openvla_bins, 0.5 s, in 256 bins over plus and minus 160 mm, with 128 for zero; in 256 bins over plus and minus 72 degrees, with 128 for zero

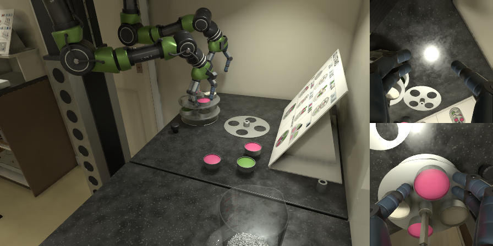R 73 -93 973, 7 88 46, -82 32 -48, 61, tips 0 -39 145, 12 39 147, -12 38 147. L 155 -245 1137, 7 88 48, 94 -22 25, 59, tips 0 39 145, 12 -37 146, -12 -38 146. Base. Camera 1353, -7 -88 -48

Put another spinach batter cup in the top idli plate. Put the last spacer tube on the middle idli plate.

133 118 90 128 131 130 110 128 131 128 128 126 128 128 125 128 167 129 110 128 126 127 121 128 128 128 128 128 128 128 128 128 128 128 128
